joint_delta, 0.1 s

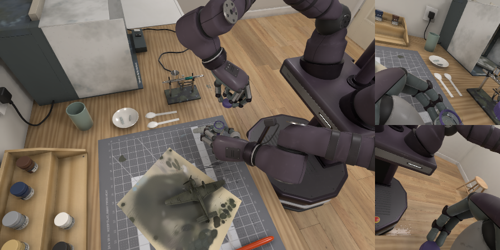R joints -6 57 41 60 -12 95 -101, 574 43 143, -2 1 -100, -83 55 2, 27, tips 15 20 139, 24 62 140, 6 63 140, -9 37 58, -23 36 52. L joints 57 54 66 113 -30 12 17, 614 92 67, -12 -82 -56, -99 15 -1, 31, tips 15 -17 140, 24 -63 140, 5 -62 141, -10 -36 58, -23 -35 52. Torso joints 405. Camera 827 453 634, -17 -57 -80, -97 26 2

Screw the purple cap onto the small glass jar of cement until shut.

R429604519381428613393485t500510498i499495498m500495498r500500500l500500500 L542522498541493493465485t503467491i498515494m500517492r500500500
